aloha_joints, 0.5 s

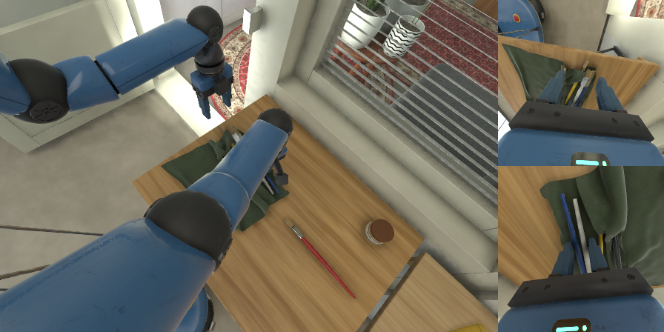R joints -21 34 36 -1 -69 -59, 568 -30 22, 2 0 -100, -99 17 -2, 30. L joints -2 20 75 8 -95 -87, 559 169 112, 0 -14 -99, 100 0 0, 60. Torso joints 784. Base. Camera 293 -200 679, 35 27 -90, 76 -65 9
[-0.030, 0.355, 1.307, 0.146, -1.658, -1.526, 0.64, -0.367, 0.590, 0.636, -0.010, -1.211, -1.027, 0.32, 0.784, 0.000, 0.000, 0.000]

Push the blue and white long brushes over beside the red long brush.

[-0.030, 0.355, 1.308, 0.146, -1.659, -1.525, 0.64, -0.366, 0.592, 0.618, -0.003, -1.206, -1.030, 0.31, 0.784, 0.000, 0.000, 0.000]
